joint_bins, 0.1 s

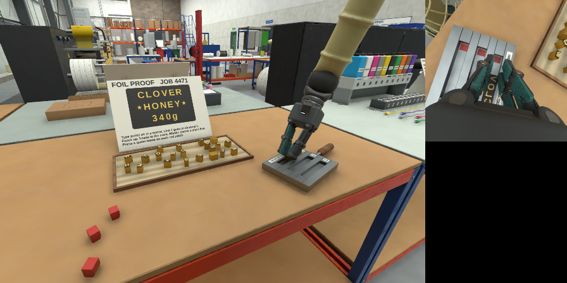R joints 141 34 -21 118 25 -37 28, 520 -417 914, -3 54 -84, 100 4 0, 20. Torso joints 705. Base. Camera 225 105 1210, 72 -55 -43, -61 -80 0

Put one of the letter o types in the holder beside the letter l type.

128 128 128 128 128 128 128 80 128 128 128 128
